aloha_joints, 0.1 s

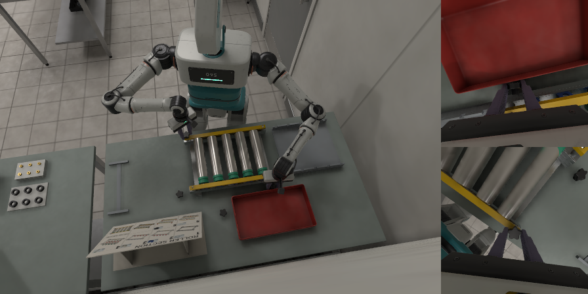R joints 83 37 -79 129 -90 99 -134, 323 -117 966, 0 0 -100, 70 -71 0, 35. L joints 68 50 -68 83 76 -93 41, 521 337 887, 0 0 -100, 20 -98 0, 36. Torso joints 382. Base. Camera 931 135 2127, -43 -5 -90, -11 99 -1
[1.193, 0.878, -1.190, 1.449, 1.318, -1.622, 0.716, 0.28, 1.448, 0.648, -1.378, 2.246, -1.578, 1.727, -2.336, 0.28, 0.382, 0.000, 0.000, 0.000]

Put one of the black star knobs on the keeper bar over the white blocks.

[1.248, 0.894, -1.159, 1.478, 1.349, -1.704, 0.728, 0.00, 1.447, 0.650, -1.378, 2.244, -1.580, 1.726, -2.339, 0.20, 0.382, 0.000, 0.000, 0.000]
